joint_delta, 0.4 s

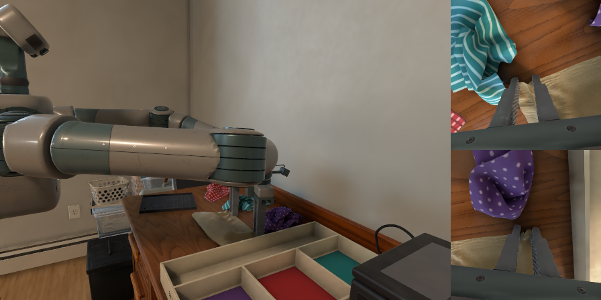R joints 89 41 -99 89 -90 81 -110, 662 -274 14, 0 0 -100, -37 -93 0, 19. L joints 93 -4 -107 59 101 -76 41, 684 -99 13, 0 0 -100, -35 -94 0, 23. Torso joints 582. Base. Camera 158 -876 423, 52 84 -18, 85 -52 2

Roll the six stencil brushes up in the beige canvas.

R496503501500500494497488 L497498499496499501498483 B500500500
